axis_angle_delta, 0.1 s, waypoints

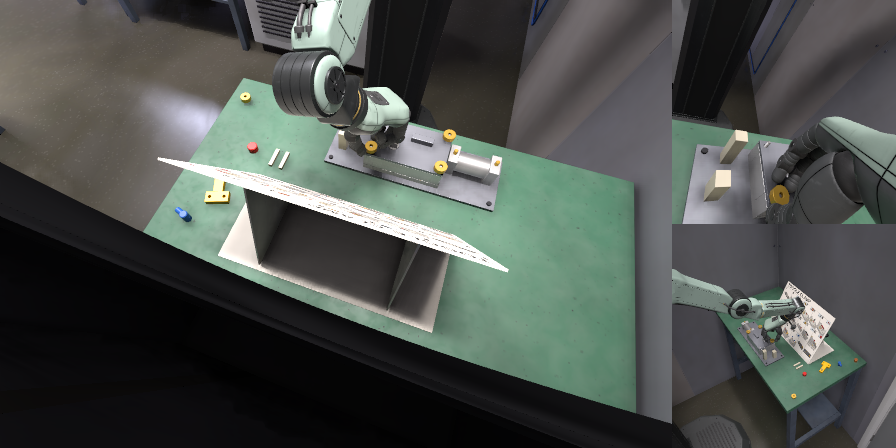R 586 63 900, -3 2 -100, -81 59 3, 24, tips 19 35 148, 31 77 150, 8 78 150, -14 49 80. Base. Camera 978 136 1405, -37 -14 -92, -33 94 -1

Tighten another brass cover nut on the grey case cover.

position: 0.0 0.1 0.0; rotation: 0.06 -0.23 -0.97 1.2; gripper: 2.2; thumb: -0.1 0.0 0.0; index: 0.0 -0.1 0.0; middle: 0.0 0.0 0.0; ring: 0.0 0.0 -0.1
base: -0.1 0.0 0.0
